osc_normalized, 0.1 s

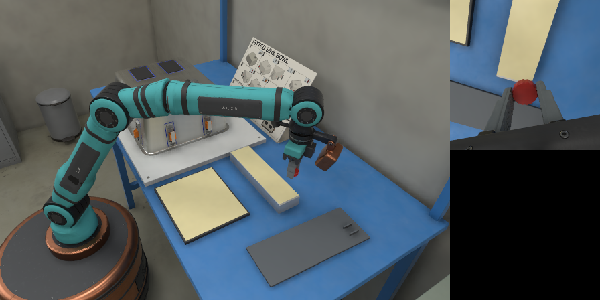R 542 -715 117, -1 3 -100, 97 26 0, 33. Base. Camera -126 -1105 794, 55 56 -63, 71 -70 0

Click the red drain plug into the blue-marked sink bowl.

[0.015, 0.141, 0.052, 0.004, 0.001, -0.035, 1.00, 0.000, 0.000, 0.000]
